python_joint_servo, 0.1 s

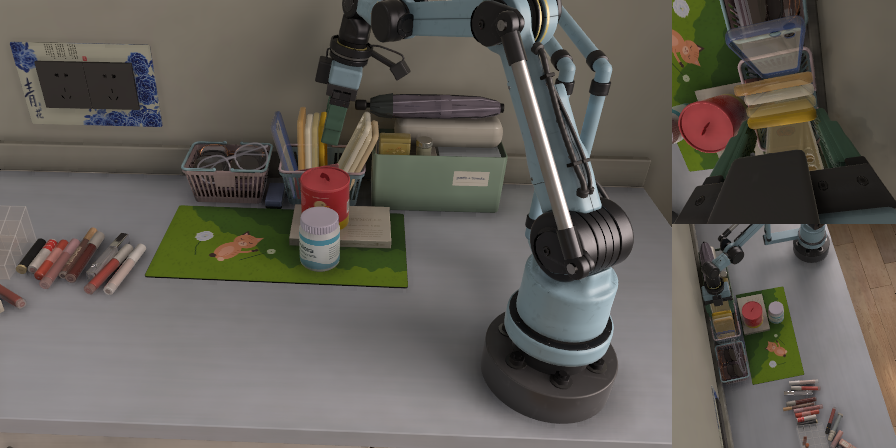R joints 60 38 105 11 84 -61, 290 -429 135, 21 0 -98, 0 -100 0, 72. Camera 247 570 604, 3 -83 -56, -100 -4 1
arm.servo_j([1.054, 0.656, 1.829, 0.188, 1.466, -1.062])
arm.gripper.move(0.072)

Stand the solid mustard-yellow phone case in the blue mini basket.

arm.servo_j([1.054, 0.656, 1.834, 0.188, 1.465, -1.063])
arm.gripper.move(0.084)
